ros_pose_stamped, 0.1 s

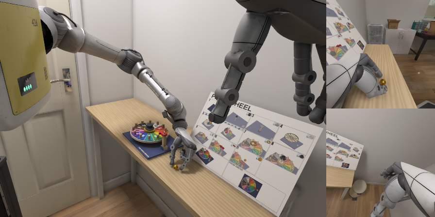R 514 -334 438, 0 0 -100, 100 0 0, 104, tips 9 -10 133, 25 112 135, 7 113 135, -11 113 131. L 541 101 22, -44 -40 -81, -67 74 0, 16, tips 15 -28 134, 16 -74 135, 6 -46 80, -11 -43 71. Base. Camera 359 -525 519, 17 91 -38, 99 -16 5
right_pose: {position: {x: 0.5145, y: -0.3336, z: 0.4380}, orientation: {x: -0.707, y: -0.707, z: 0.000, w: 0.001}}
right_gripper: {position: 0.1037}
right_thumb: {thumb_x: 0.0088, thumb_y: -0.0100, thumb_z: 0.1331}
right_index: {index_x: 0.0249, index_y: 0.1122, index_z: 0.1349}
right_middle: {middle_x: 0.0065, middle_y: 0.1127, middle_z: 0.1353}
right_ring: {ring_x: -0.0114, ring_y: 0.1131, ring_z: 0.1313}
left_pose: {position: {x: 0.5415, y: 0.1005, z: 0.0222}, orientation: {x: 0.341, y: -0.887, z: 0.113, w: 0.289}}
left_gripper: {position: 0.0158}
left_thumb: {thumb_x: 0.0149, thumb_y: -0.0280, thumb_z: 0.1339}
left_index: {index_x: 0.0163, index_y: -0.0735, index_z: 0.1354}
left_middle: {middle_x: 0.0064, middle_y: -0.0465, middle_z: 0.0797}
left_ring: {ring_x: -0.0108, ring_y: -0.0433, ring_z: 0.0708}
base: {forward: 0.0000, left: 0.0000, turn_left: 0.000}

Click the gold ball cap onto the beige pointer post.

right_pose: {position: {x: 0.5145, y: -0.3336, z: 0.4380}, orientation: {x: -0.707, y: -0.707, z: 0.001, w: 0.001}}
left_pose: {position: {x: 0.5404, y: 0.0995, z: 0.0163}, orientation: {x: 0.341, y: -0.887, z: 0.113, w: 0.289}}
left_gripper: {position: 0.0150}
left_thumb: {thumb_x: 0.0146, thumb_y: -0.0285, thumb_z: 0.1339}
left_index: {index_x: 0.0163, index_y: -0.0729, index_z: 0.1353}
left_middle: {middle_x: 0.0062, middle_y: -0.0468, middle_z: 0.0795}
left_ring: {ring_x: -0.0103, ring_y: -0.0432, ring_z: 0.0703}
